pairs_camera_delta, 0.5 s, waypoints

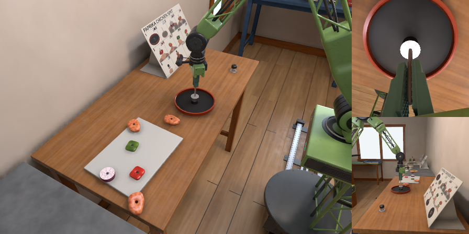R 94 -146 1179, 1 72 69, -17 -68 71, 7. Base. Camera 815, -1 -72 -69

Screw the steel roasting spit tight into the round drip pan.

position x=+0 y=+0 z=+0 rotation rx=+0.1 ry=+13.0 rz=+12.4 grip=+13
